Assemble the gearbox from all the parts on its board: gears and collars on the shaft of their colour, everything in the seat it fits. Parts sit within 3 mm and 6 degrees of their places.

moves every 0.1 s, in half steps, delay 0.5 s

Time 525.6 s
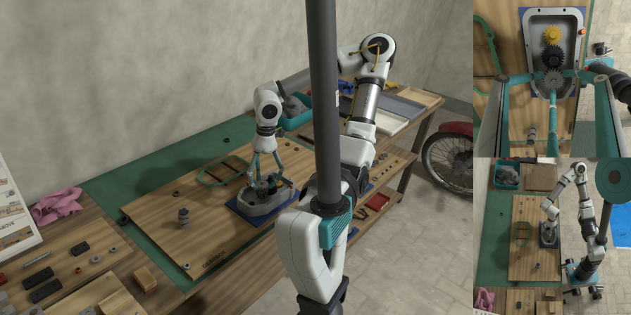C534 R530693495500600498526498403040t500475698i526515699m479514699e609585515

hold
R500500497
hold
hold
hold
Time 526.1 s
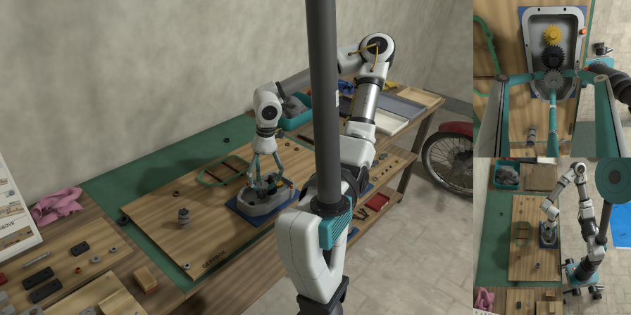C534 R530694495500600498526498403040t500475698i526515699m479514699e609585515

hold
R501500499
R501502499
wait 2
R500500497t501505499i484494496m515496496
R500498497t500499500i500500501m500500501
Ri501500500m499500500
Rt500499500i501500500m499500500
Rt500498500i500500499m499501499
Rt500498500i501501500
Rt500490501i506504500m491505500
Ri507504500m491504500
Ri504501500m494502500
Rt500498500i499499500
R500492497t500501500i499499500m501499500
R500482497t500506499i494496499m507495499
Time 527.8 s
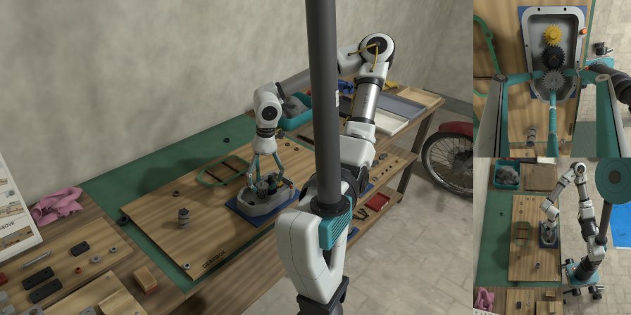C534 R530694495500600498526498403048t500472698i529517699m476516699e609585515

R499464496t500502500i499499500m501499500
R501444496t500502500i497498500m502498500
R501430496t500508499i490494499m509495499
R501422496t500501501i497498501m502499501
R501428496t500505499i495497499m506497499
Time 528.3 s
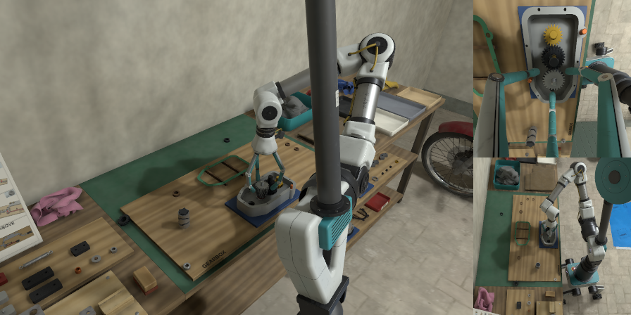C534 R530694495500600498526498403062t500464699i534519699m468519699e609585515

R500442494t500497501i502502501m497502501
R499460496
Rt500497501m496502501
hold
hold
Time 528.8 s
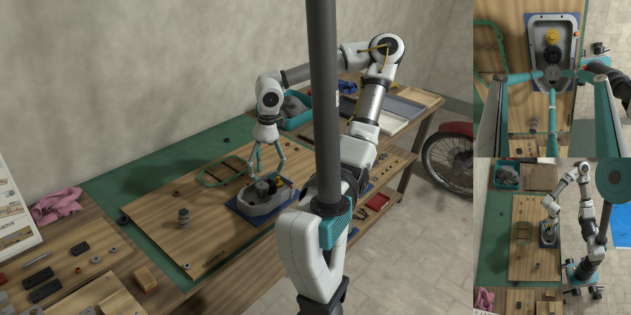C534 R530682495500600498525498403046t500470699i526515699m475514699e614584512

hold
B501504503
B503516511
B505530520
B506536524
B505530521
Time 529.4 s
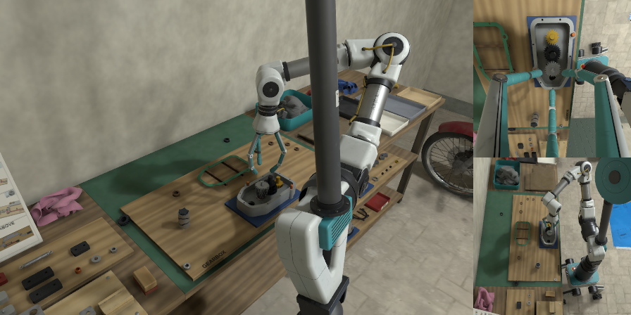C534 R530676495500600498526498403049t500469700i527516700m473516700e615583510

B503515511
hold
hold
hold
hold
